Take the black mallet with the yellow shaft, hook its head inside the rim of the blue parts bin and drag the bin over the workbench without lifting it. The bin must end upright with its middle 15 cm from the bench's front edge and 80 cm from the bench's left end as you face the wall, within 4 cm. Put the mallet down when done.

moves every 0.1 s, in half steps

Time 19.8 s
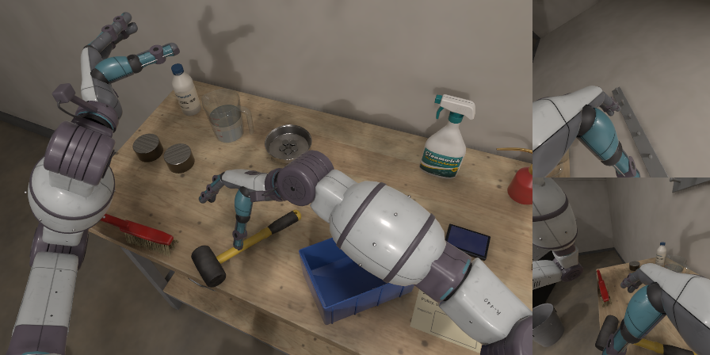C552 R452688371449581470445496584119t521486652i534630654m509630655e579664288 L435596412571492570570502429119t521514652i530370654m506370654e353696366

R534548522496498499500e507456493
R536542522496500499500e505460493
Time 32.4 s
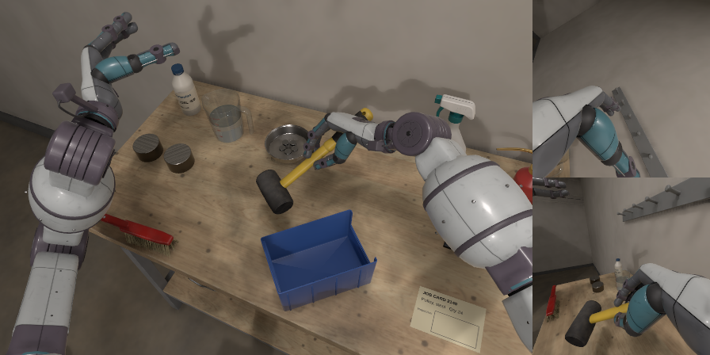C552 R505678405439579494465481592011t521541652i533572654m509574654e586659278 L435596412571492570570502429119t521514652i530370654m506370654e353696366

R469554554484520501500
R467568555486516499500
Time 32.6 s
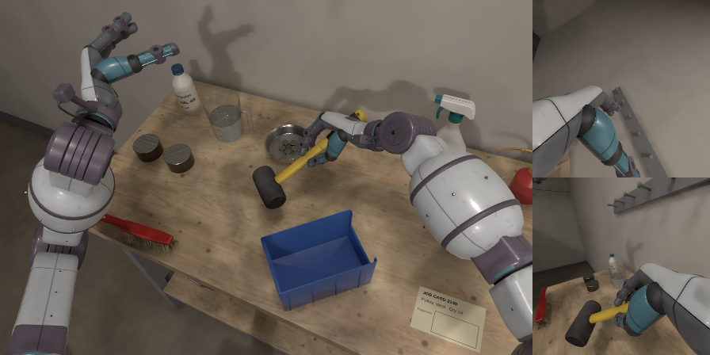C552 R502684410438578493472487595011t521541652i533572654m509574654e583658283 L435596412571492570570502429119t521514652i530370654m506370654e353696366

R467574555487514498500t507529488m499485492
R464576551488514500500e463510543
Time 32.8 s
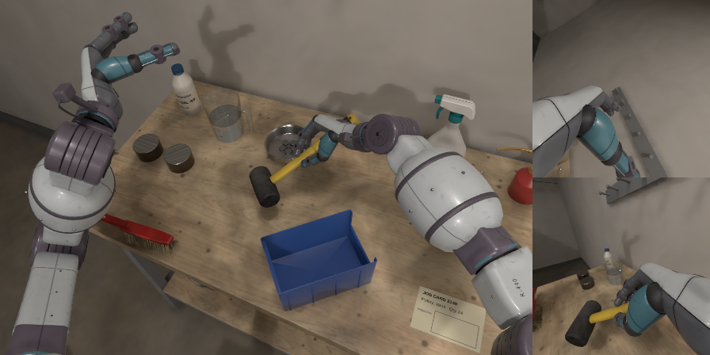C552 R498692416439579492477492597011t521541652i533572654m508574654e578659288 L435596412571492570570502429119t521514652i530370654m506370654e353696366

R466574547488514500500
R473570539492512499500
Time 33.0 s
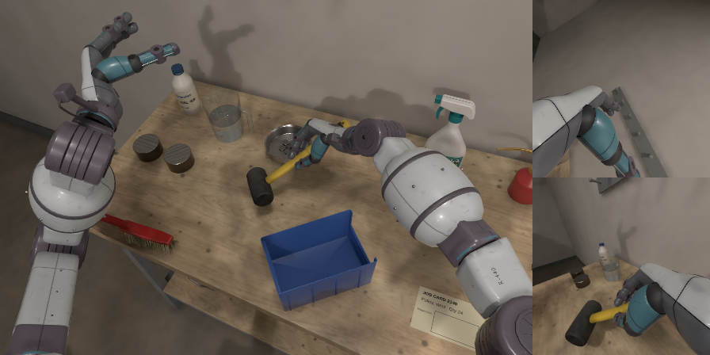C552 R495698420439579491480496598011t521542652i533572654m508574654e574660293 L435596413571492570570502429119t521514652i530370654m506370654e353696366

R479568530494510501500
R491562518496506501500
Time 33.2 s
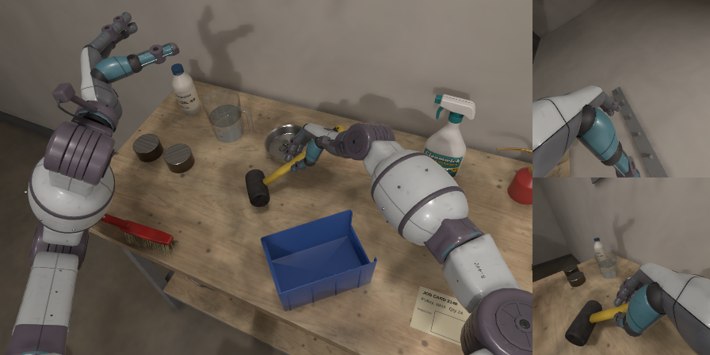C552 R492708425439579491485499599011t522542652i533573654m508574654e571663296 L435596413571492570570502429119t521514652i530370654m506370654e353696366

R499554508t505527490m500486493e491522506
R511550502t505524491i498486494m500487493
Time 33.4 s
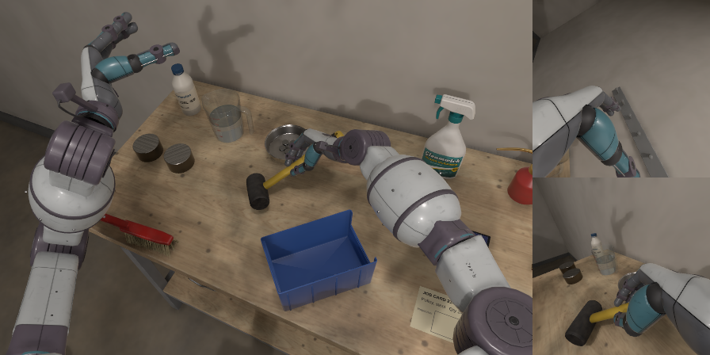C552 R492714426439579491486500599010t523542652i533570653m508575654e569665297 L435596413571492570570502429119t521514652i530370654m506370654e353696366

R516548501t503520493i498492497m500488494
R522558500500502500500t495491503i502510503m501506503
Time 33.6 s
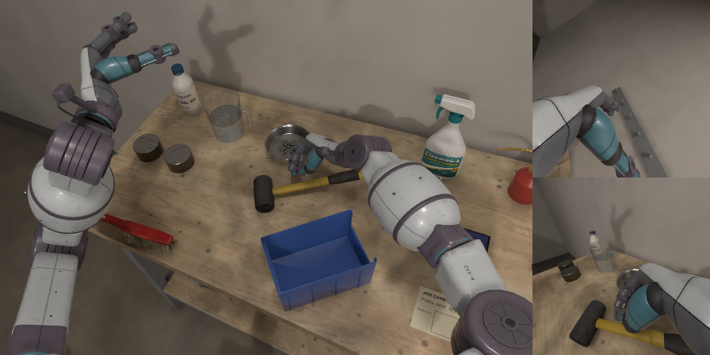C552 R493719426439579491486500599000t526552649i532566652m508563648e569669297 L435596412571492570570502429119t521514652i530370654m506370654e352696366

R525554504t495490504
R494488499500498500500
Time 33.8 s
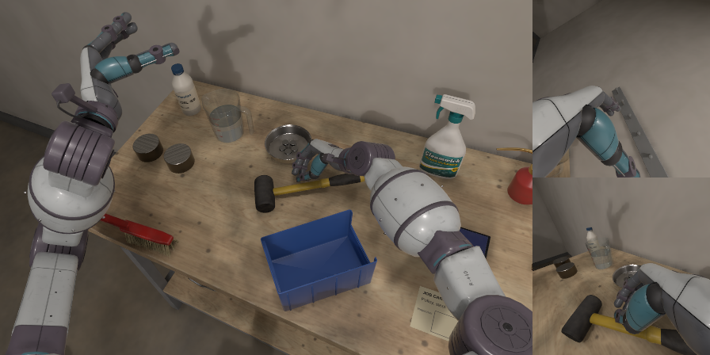C552 R495724427439579492487500599001t524548651i533570653m509569652e569673297 L435596412571492570570502429119t521514652i530370654m506370654e352696366

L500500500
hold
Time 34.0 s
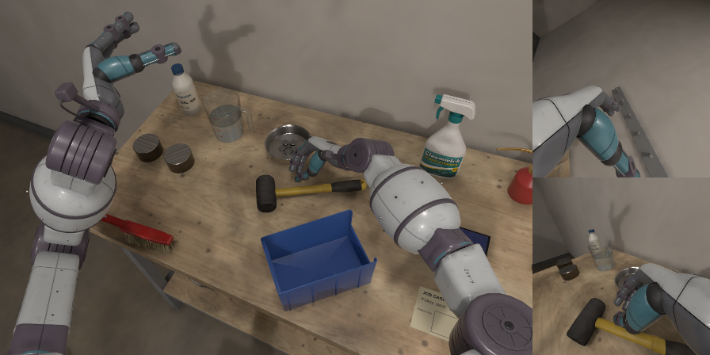C552 R494721427438578491486500599012t521542653i534574654m509574654e569671297 L436596413571492570570502428119t521514652i530370654m506370654e353696366

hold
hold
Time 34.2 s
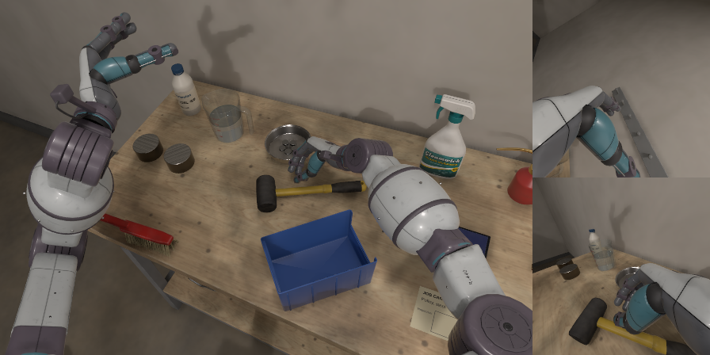C552 R494720426439579491486500599012t521542653i534574654m509574654e569671297 L434596412571492570570502428119t521514652i530370654m506370654e352696366

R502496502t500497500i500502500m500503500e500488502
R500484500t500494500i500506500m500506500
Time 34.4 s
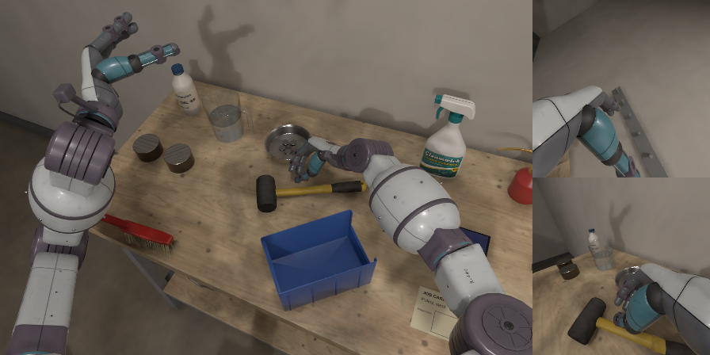C552 R494721427439579491486500599013t521542653i534574654m509575654e569670297 L435596412571492570570502428119t521514652i530370654m506370654e352696366

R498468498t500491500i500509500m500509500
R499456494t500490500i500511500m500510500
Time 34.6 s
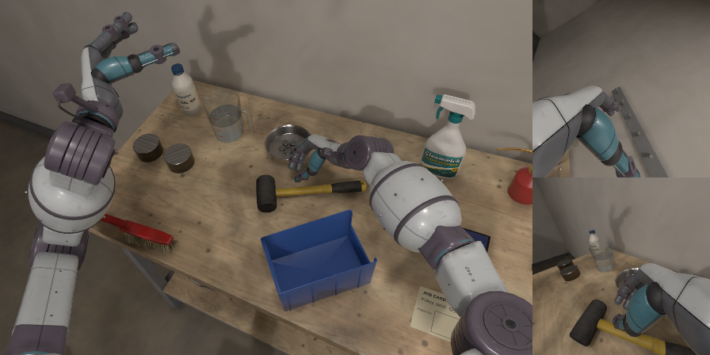C552 R494717426439579491485500599024t521536653i534580654m509580654e570668297 L435596412571492570570502428119t521514652i530370654m506370654e352696366

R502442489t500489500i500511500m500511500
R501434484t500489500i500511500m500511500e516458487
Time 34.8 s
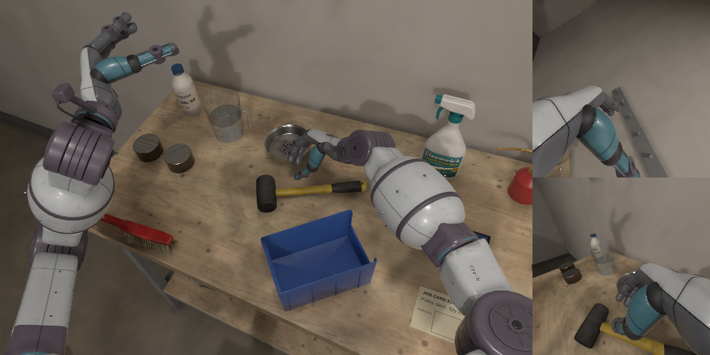C552 R494713426439579491486500599034t521531653i534585654m509585654e571665296 L435596412571492570570502428119t521514652i530370654m506370654e352696366

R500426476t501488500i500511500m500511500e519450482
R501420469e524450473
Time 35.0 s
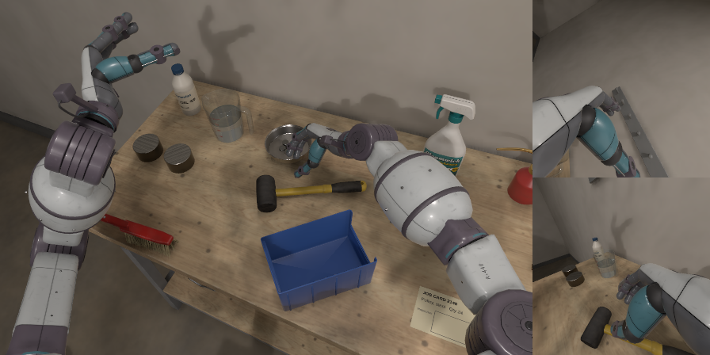C552 R494706424439579491486500599048t521524653i534593654m509593654e573660294 L435596413571492570570502428119t521514652i530370654m506370654e352696366

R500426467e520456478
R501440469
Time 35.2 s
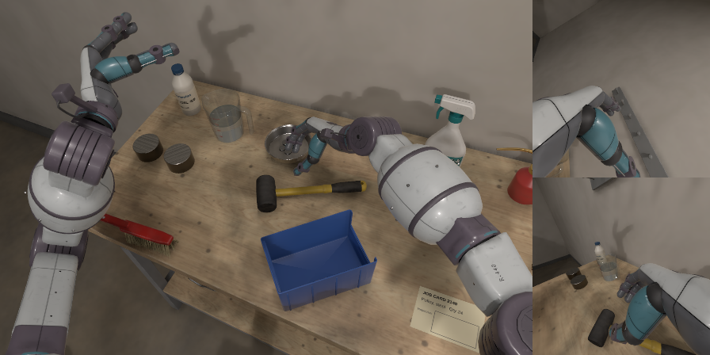C552 R494695419439579491486500599059t522518653i534598654m509598654e576654291 L435596412571492569570502428119t521514652i530370654m506370654e352696366

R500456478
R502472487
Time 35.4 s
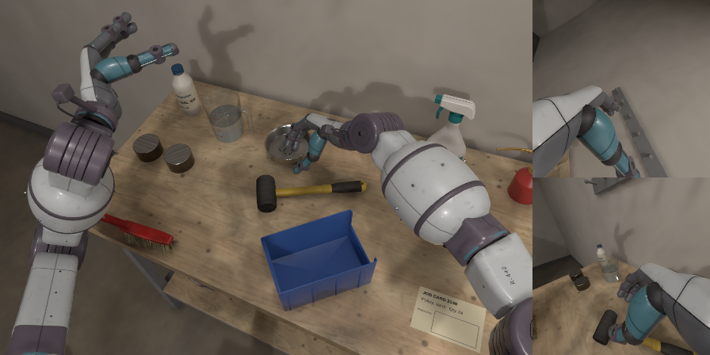C552 R494690417439579492486500599060t522518653i534598654m509598654e577652289 L435596412571492569570502428119t521514652i530370654m506370654e352696366

R499486494
hold
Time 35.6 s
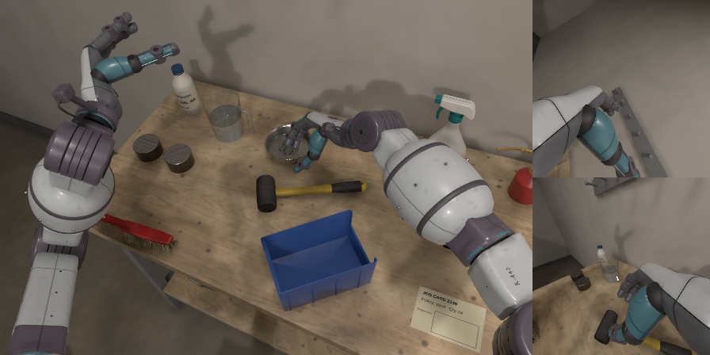C552 R494688416439579491486500599060t522518653i534598654m509598654e578651289 L435596412571492570570502428119t521514652i530370654m506370654e353696366

R500500500
hold
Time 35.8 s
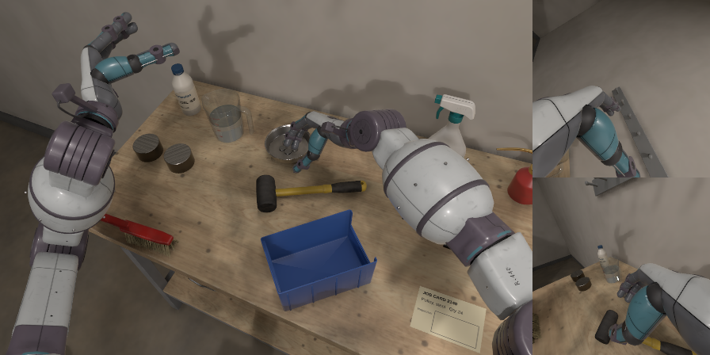C552 R494688416439579491486500599060t522518653i534598654m509598654e578651289 L435596412571492570570502428119t521514652i530370654m506370654e353696366

hold
hold
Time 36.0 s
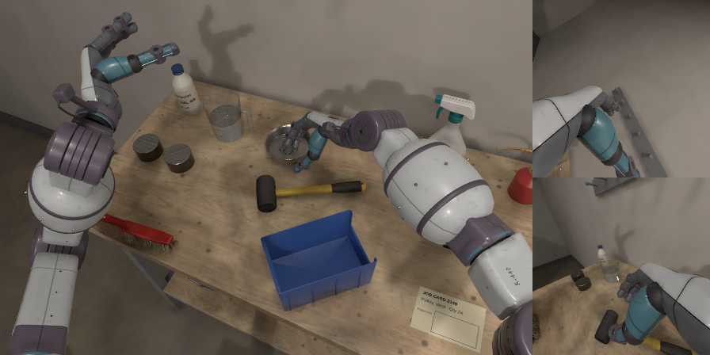C552 R494688416439579491486500599060t522518653i534598654m509598654e578651289 L435596412571492570570502428119t521514652i530370654m506370654e353696366

hold
hold
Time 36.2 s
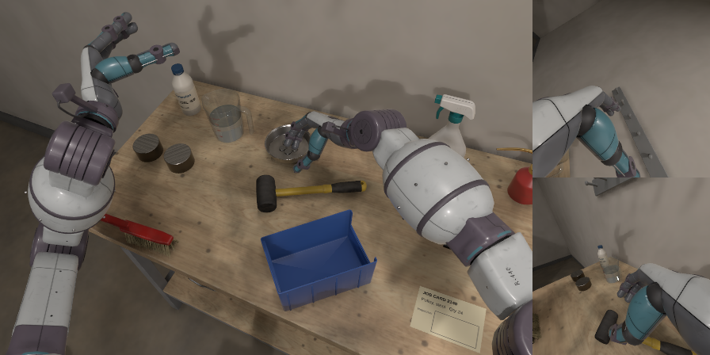C552 R494688416439579491486500599060t522518653i534598654m509598654e578651289 L435596412571492570570502428119t521514652i530370654m506370654e353696366

hold
hold
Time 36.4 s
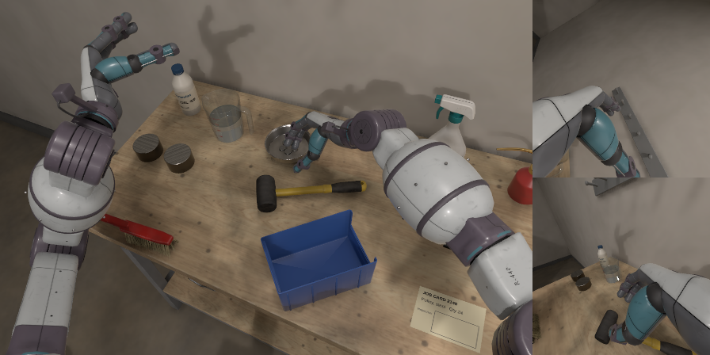C552 R494688416439579491486500599060t522518653i534598654m509598654e578651289 L435596412571492570570502428119t521514652i530370654m506370654e353696366

done
